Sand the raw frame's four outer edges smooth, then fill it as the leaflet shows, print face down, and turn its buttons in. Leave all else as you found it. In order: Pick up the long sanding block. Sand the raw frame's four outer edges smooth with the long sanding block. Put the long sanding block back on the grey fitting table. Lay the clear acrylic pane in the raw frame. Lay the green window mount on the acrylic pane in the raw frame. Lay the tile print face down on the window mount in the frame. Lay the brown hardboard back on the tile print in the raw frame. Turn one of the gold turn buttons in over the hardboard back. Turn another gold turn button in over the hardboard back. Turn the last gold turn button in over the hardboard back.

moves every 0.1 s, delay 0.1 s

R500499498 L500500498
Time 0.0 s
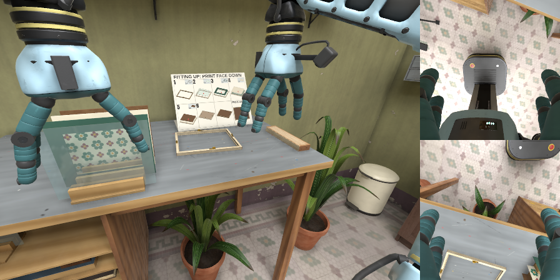C525 R535526339500600500419500442112t519434631i519566631m481566631r481434631e581503287 L461528305500600500582500558111t519566631i519434631m481434631r481566631e440509241 E465524

R500498498 L500498498
R500495499e500496501 L500495498e501496501
R500490499e500490501 L500490498e500491501
R500484498e500484501 L499485498e499485500
R499479498e500479500 L499480498e500480501
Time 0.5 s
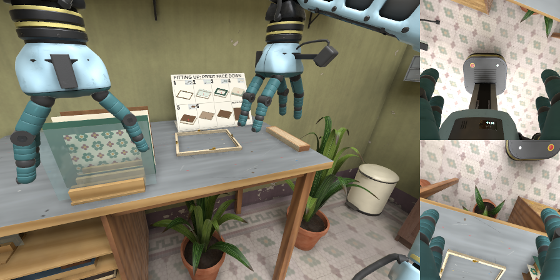C525 R535525339500600500418500442112t519434631i519566631m481566631r481434631e581503287 L461528305500600500582500558111t519566631i519434631m481434631r481566631e440509241 E465524

R499474498e499476501 L499475499e502477501
R499470499e498473501 L500470499e505475502
R500468499e497472501 L500467499e508473501
R500468498e497472500 L500468498e507472501
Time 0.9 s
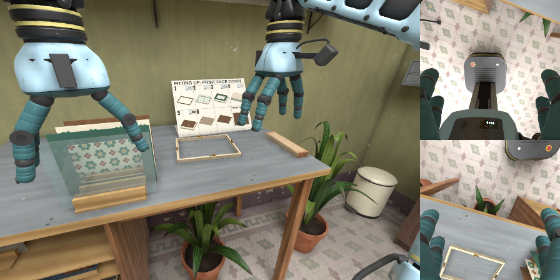C525 R535525339500600500418500442112t519434631i519566631m481566631r481434631e580503287 L461527305500600500582500558111t519566631i519434631m481434631r481566631e441509241 E465524

R500471498e498473500 L500471498e504473500
R500472498e499474500 L500473498e501474500
R500473499e499474501 L500473498e501474501
R499474499e500474501 L500475498e498475501
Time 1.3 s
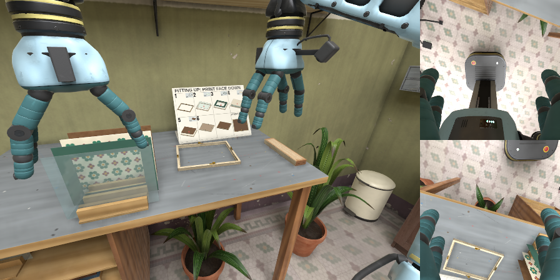C525 R535524339500600500418500442112t519434631i519566631m481566631r481434631e580502287 L461526305500600500582500558111t519566631i519434631m481434631r481566631e442508241 E465524

R499474498e500474501 L500474498e500475501
R500475498e500475500 L499475498e499476501
R500473498e499475500 L499473498e503475501
R500474498e499475501 L500474498e501476501
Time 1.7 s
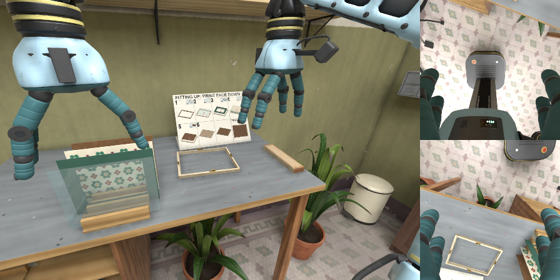C525 R535524339500600500418500442112t519434631i519566631m481566631r481434631e580503287 L461526305500600500582500558111t519566631i519434631m481434631r481566631e442509241 E465524

R500474498e500475501 L500475498e500476501
R500474498e500475501 L500475498e501476501
R499474499e500475501 L499475499e500476501
R499474498e499474501 L499474498e501475501
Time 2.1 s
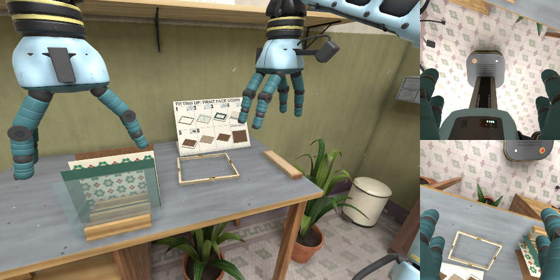C525 R535524339500600500418500442112t519434631i519566631m481566631r481434631e580503287 L461526305500600500582500558111t519566631i519434631m481434631r481566631e442509241 E465524

R500474498e499474501 L500474498e501475501
R500473498e499474500 L500473498e502475501
R500474498e500474501 L500474498e500475501
R500473498e500474501 L500474498e500475501
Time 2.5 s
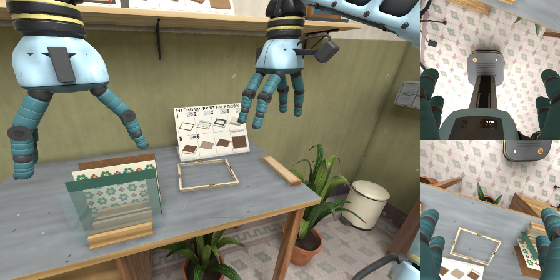C525 R535524339500600500418500442112t519434631i519566631m481566631r481434631e580503287 L461526305500600500582500558111t519566631i519434631m481434631r481566631e443509241 E465524

R500474498e500474501 L499474498e500475501
R499474499e500474501 L499474498e499475501
R499474498e500474501 L500474498e499475501
R499473498e500474501 L500474498e499475501
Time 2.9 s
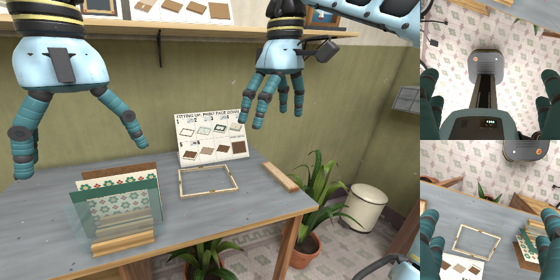C525 R535524339500600500418500442112t519434631i519566631m481566631r481434631e580503287 L461526305500600500582500558111t519566631i519434631m481434631r481566631e442509241 E465524

R500475498e501474501 L500475498e497475501
R500479498e503475501 L500479498e494475500
R500484498e502481501 L500485498e495481500
R500489498e501488501 L499490498e498488500
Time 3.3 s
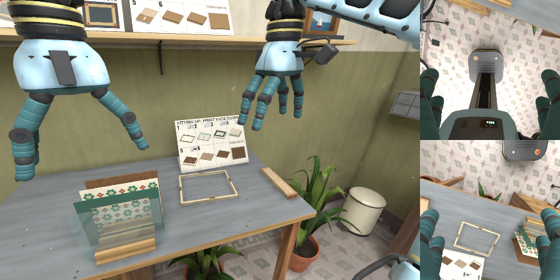C525 R535525339500600500418500442112t519434631i519566631m481566631r481434631e581503287 L461527305500600500582500558111t519566631i519434631m481434631r481566631e441509241 E465524

Le500496500
hold
hold
hold
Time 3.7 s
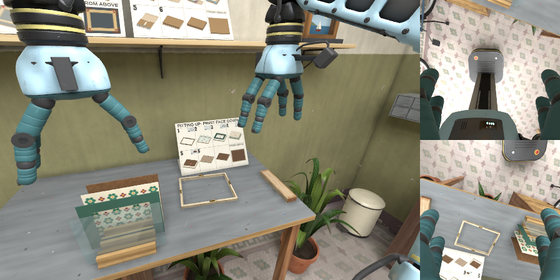C525 R535526339500600500418500442112t519434631i519566631m481566631r481434631e581503287 L461528305500600500582500558111t519566631i519434631m481434631r481566631e440509241 E465524

B502497499
B505491495
B509483491
B513475488
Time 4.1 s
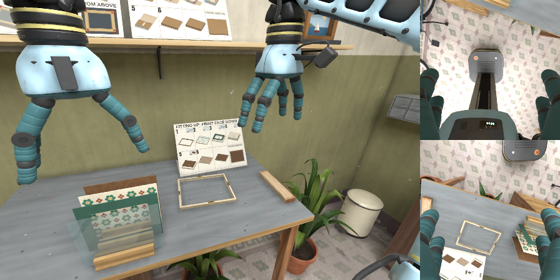C524 R535525339500600500418500442112t519434631i519566631m481566631r481434631e581504288 L461528305500600500582500558111t519566631i519434631m481434631r481566631e440510241 E465524

B516467485
B519461481
B522455479
B525450476
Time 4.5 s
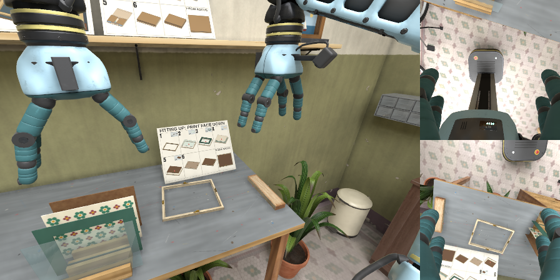C525 R535526339500600500418500442112t519434631i519566631m481566631r481434631e579503286 L461528305500600500582500558111t519566631i519434631m481434631r481566631e439510238 E465524

B527446474
B528444473
B529442472
B529440471
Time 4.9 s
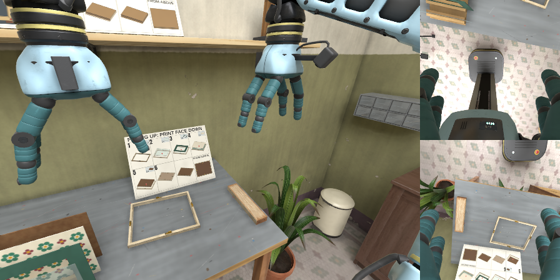C525 R535526339500600500418500442112t519434631i519566631m481566631r481434631e579503285 L461528305500600500582500558111t519566631i519434631m481434631r481566631e439509237 E465524

B529440472
B529442473
B528445473
R498499497 B526448474
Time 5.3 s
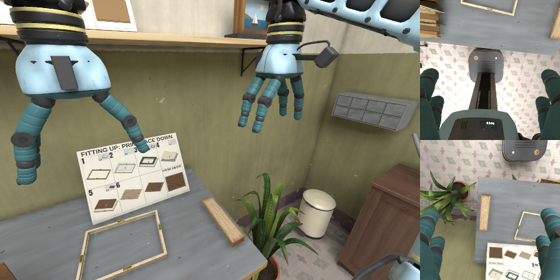C525 R535526339500600500418500442112t519434631i519566631m481566631r481434631e579503284 L461528305500600500582500558111t519566631i519434631m481434631r481566631e438509236 E465524

B523452477
B521458480
B518464483
B515471486
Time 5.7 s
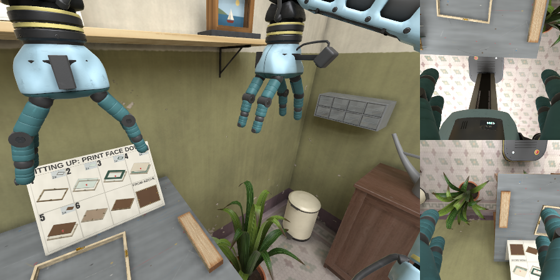C525 R535526338500600500418500442112t519434631i519566631m481566631r481434631e579503285 L461528304500600500582500558111t519566631i519434631m481434631r481566631e438509237 E465524

B511478489
B508486493
B504493497
hold
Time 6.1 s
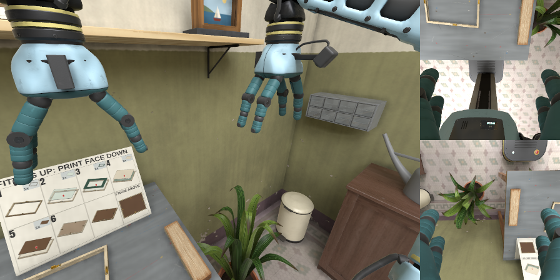C525 R534526338500600500418500442112t519434631i519566631m481566631r481434631e580503286 L460528304500600500582500558111t519566631i519434631m481434631r481566631e439509239 E465524

hold
hold
hold
hold
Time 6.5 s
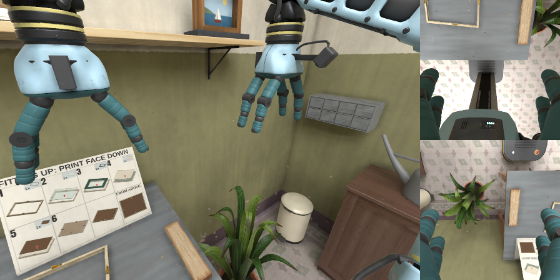C525 R535526339500600500419500442112t519434631i519566631m481566631r481434631e581503288 L461528305500600500582500558111t519566631i519434631m481434631r481566631e440509241 E465524

hold
hold
hold
hold
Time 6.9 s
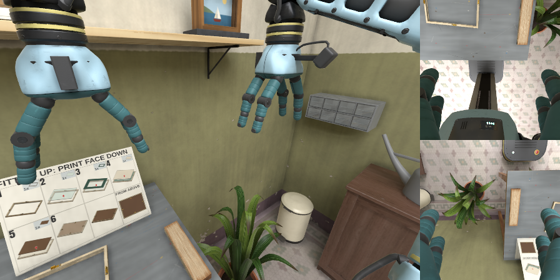C525 R535526339500600500418500442112t519434631i519566631m481566631r481434631e581503287 L461528305500600500582500558111t519566631i519434631m481434631r481566631e440509240 E465524

hold
hold
E501501
E514511
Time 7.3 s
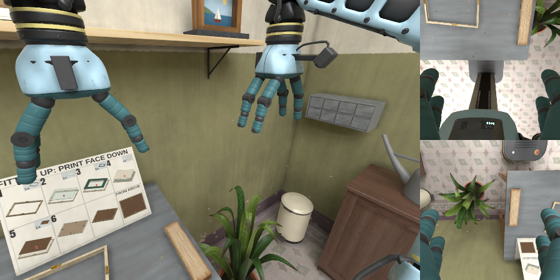C525 R535526339500600500418500442112t519434631i519566631m481566631r481434631e581503287 L461528305500600500582500558111t519566631i519434631m481434631r481566631e440509241 E465524

E541532
E574557
E600577
E608584
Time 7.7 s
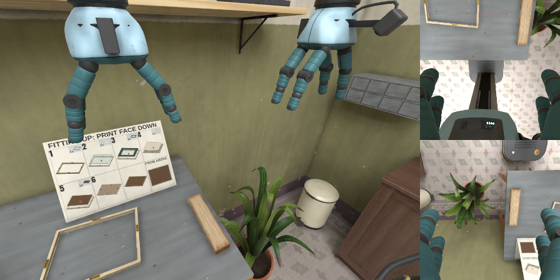C533 R556522332500600500409500459112t519434631i519566631m481566631r481434631e592500272 L477524313500600500591500541111t519566631i519434631m481434631r481566631e444506254 E476533

E596575
E566552
hold
hold
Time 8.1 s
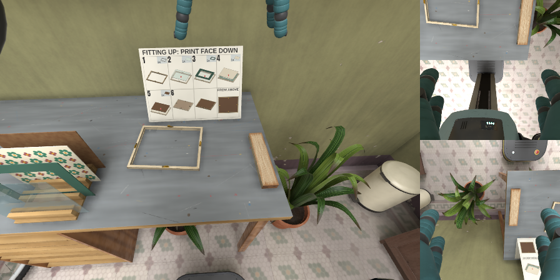C551 R592516308500600500400500497112t519434631i519566631m481566631r481434631e602493239 L512518320500600500600500503111t519566631i519434631m481434631r481566631e459499278 E498550

hold
hold
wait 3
R498500499
R495505501499498503500
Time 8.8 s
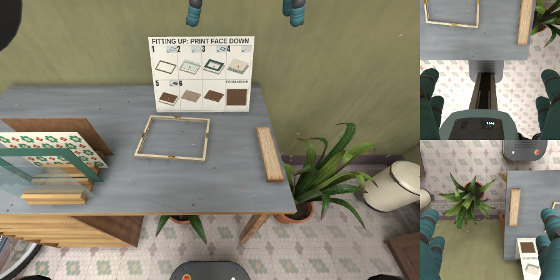C552 R594515306500600500400500500112t519434631i519566631m481566631r481434631e602493237 L514517320500600500600500500111t519566631i519434631m481434631r481566631e460499280 E500552

R490512503499496508500
R485521507498493514500e510508507
R478528509497490520500e513511510
R470535510496488526500e517515513
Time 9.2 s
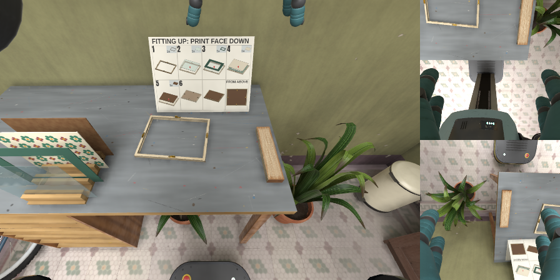C552 R591520308489599497401489494112t519434631i519566631m481566631r481434631e604494238 L514517320500600500600500500111t519566631i519434631m481434631r481566631e460499280 E500552

R462539510495488533500e521521515
R455540508495488541500e525527516
R449538507495490549500e528534516
R447532506495494556500e532542515
